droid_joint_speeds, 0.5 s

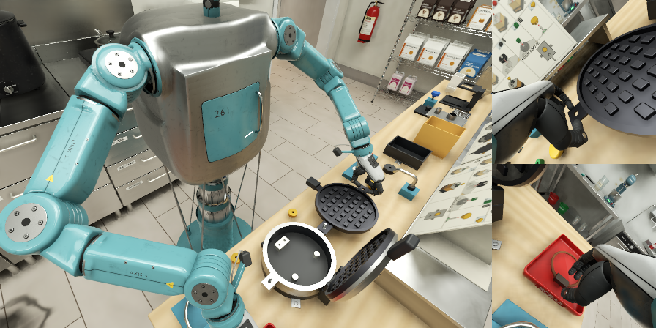R joints 46 52 -60 98 37 -59 49, 515 -294 890, -6 0 -100, 100 -1 -6, 29, tips 15 25 124, 21 69 125, 4 69 125. L joints 19 59 -42 109 24 -52 50, 448 323 858, 2 0 -100, -100 1 -2, 14, tips 17 -27 106, 17 -67 108, 6 -45 63. Torso joints 381. Base. Camera 578 -392 1495, -53 52 -67, 68 73 4

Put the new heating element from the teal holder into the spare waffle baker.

[-0.48, 0.55, -0.04, 0.90, -0.51, -0.02, 0.67, 0.66, 0.000, 0.000, 0.000, 0.000, 0.000, 0.000, 0.000, 0.000, 0.002, 0.00, 0.00, 0.00, 0.00, 0.00, 0.00, 0.00, 1.00, 0.000, 0.000, 0.000, 0.000, 0.000, 0.000, 0.000, 0.000, 0.000, 0.000, 0.000, 0.000, 0.000]
